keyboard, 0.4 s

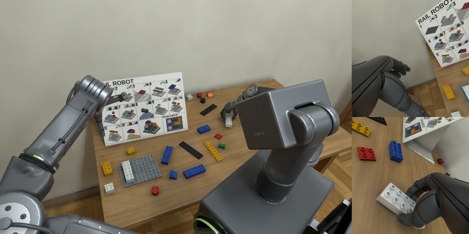R 319 763 908, 0 100 0, -99 0 15, 29, tips 12 16 105, 20 57 106, 5 58 106, -8 34 55, -18 33 50. L -234 473 511, 0 100 0, 65 0 -76, 81, tips 13 10 103, 18 -89 104, 3 -90 105, -11 -90 102, -24 -88 86. Base. Camera 789, 3 64 76, 100 -4 0

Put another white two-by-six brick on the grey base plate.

R> r28 x18 thumb 3 26 -10 index -2 -12 -5 middle -1 -12 -5 ring 0 -1 -4 little 1 0 -2
